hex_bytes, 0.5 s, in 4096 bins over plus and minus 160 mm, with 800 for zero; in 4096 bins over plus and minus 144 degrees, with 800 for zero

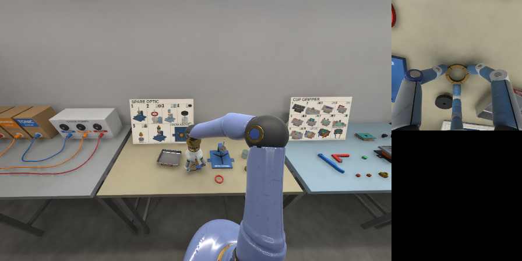R -8 628 457, 1 100 0, -96 1 27, 44, tips 0 -29 146, 26 16 145, -25 15 146. Base. Camera 1492, 0 63 78, 100 0 0

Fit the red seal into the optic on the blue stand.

8277275747E87CE7C99218007B48088318158087AC822809800800800
